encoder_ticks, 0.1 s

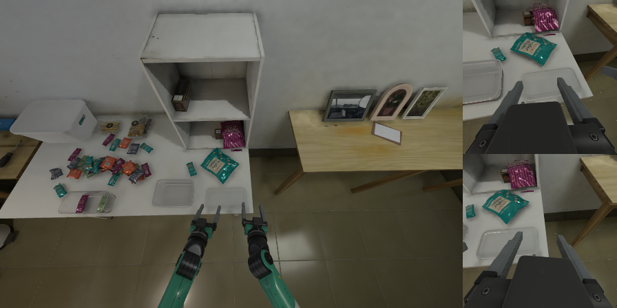R joints -31 -10 96 -36 -45 57, 369 -93 155, 78 -1 -63, -11 -99 -11, 68. L joints -21 -14 99 -13 -35 26, 363 94 155, 77 -15 -63, -10 -99 12, 68. Torso joints 416. Base. Head 0 63. Camera 263 0 883, 46 0 -89, 0 -100 0
1692,1930,3141,1639,1534,2696,68,1807,1887,3178,1895,1649,2341,68,416,0,0,2048,2048,2764

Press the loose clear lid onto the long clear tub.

1692,1930,3140,1639,1534,2696,68,1807,1887,3177,1895,1650,2341,68,390,0,0,2048,2049,2764
